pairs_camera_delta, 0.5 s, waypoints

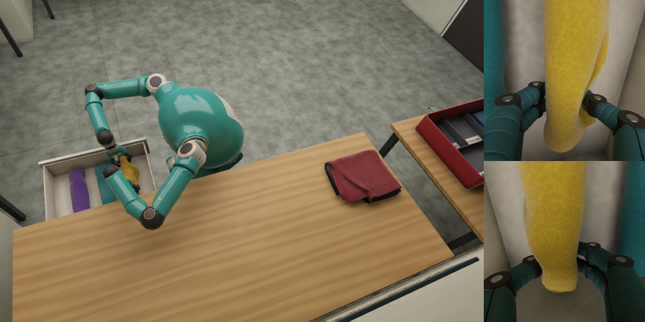R -631 9 1649, 4 51 86, -93 33 -15, 23, tips 0 -26 146, 12 15 147, -12 15 147. L -558 170 1547, 5 50 86, 93 -34 14, 25, tips 0 26 146, 12 -14 147, -12 -16 147. Base. Camera 2130, 8 -55 -83

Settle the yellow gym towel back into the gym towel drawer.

R: position x=+11 y=+2 z=+14 grip=-4 thumb thumb_x=+0 thumb_y=+3 thumb_z=-1 index index_x=+0 index_y=-1 index_z=-1 middle middle_x=+0 middle_y=-2 middle_z=-1 | L: position x=+12 y=+3 z=+14 grip=-15 thumb thumb_x=+0 thumb_y=-3 thumb_z=-1 index index_x=+0 index_y=+2 index_z=+0 middle middle_x=+0 middle_y=+2 middle_z=-1 | base forward=+0 left=+0 turn_left=+0.0
